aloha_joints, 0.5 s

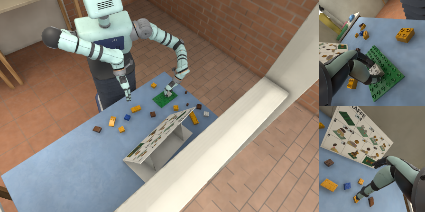R joints 142 41 -110 113 -116 71 -97, 483 3 246, 0 0 -100, 100 0 0, 81, tips 13 -10 103, 18 89 104, 3 89 105. L joints 12 58 -2 113 111 -87 -21, 415 305 25, 1 0 -100, -36 93 0, 26, tips 13 -17 104, 17 -56 105, 4 -57 105. Torso joints 180. Camera 1169 -124 1156, -50 24 -83, 36 93 6
[0.213, 1.018, -0.035, 1.968, 1.937, -1.525, -0.370, 0.33, 0.013, -0.017, 0.104, 0.017, -0.056, 0.105, 0.004, -0.057, 0.105, 2.477, 0.717, -1.919, 1.971, -2.021, 1.243, -1.690, 1.00, 0.013, -0.010, 0.103, 0.018, 0.089, 0.104, 0.003, 0.089, 0.105, 0.180]

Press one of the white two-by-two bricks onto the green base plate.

[0.208, 1.004, -0.041, 1.958, 1.922, -1.520, -0.385, 0.14, 0.014, -0.036, 0.100, 0.017, -0.046, 0.102, 0.004, -0.051, 0.103, 2.477, 0.716, -1.919, 1.967, -2.019, 1.243, -1.693, 1.00, 0.013, -0.010, 0.103, 0.018, 0.089, 0.104, 0.003, 0.089, 0.105, 0.180]
